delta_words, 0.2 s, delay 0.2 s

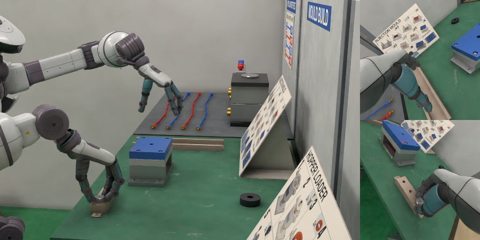R -221 533 1274, 1 100 1, 92 -2 38, 23, tips 21 36 154, 34 77 155, 9 81 154. L -79 425 1812, 1 100 0, -95 1 30, 118, tips 22 11 153, 34 -127 155, 9 -127 155. Camera 1381, 0 25 97, 100 1 0

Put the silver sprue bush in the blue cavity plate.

R up 3 close 19t501515496i499495498m500493498 L right 0t500500500i500501500m500500500
